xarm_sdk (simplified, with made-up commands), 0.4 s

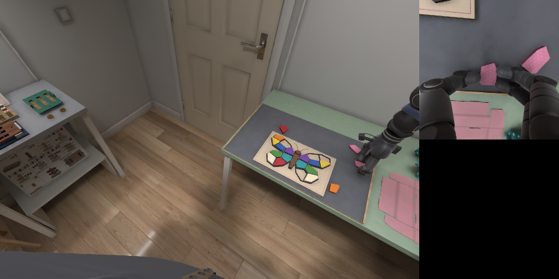R 831 -361 16, 0 0 -100, 98 -17 0, 27, tips 0 -27 159, 15 22 161, -15 23 161. Camera 128 27 714, 60 29 -75, 43 -90 -1
arm.set_servo_cartesian([831.4, -361.4, 15.9, 179.7, -0.1, 79.9])
arm.set_gripper_position(150)
arm.move_thumb(0.0, -27.1, 159.3)
arm.move_index(15.2, 21.9, 160.9)
arm.move_middle(-15.2, 22.7, 160.9)

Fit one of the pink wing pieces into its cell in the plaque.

arm.set_servo_cartesian([831.1, -361.5, 15.1, 179.8, -0.1, 80.0])
arm.set_gripper_position(64)
arm.move_thumb(0.0, -23.0, 157.4)
arm.move_index(15.2, 20.8, 159.4)
arm.move_middle(-15.2, 21.6, 159.3)
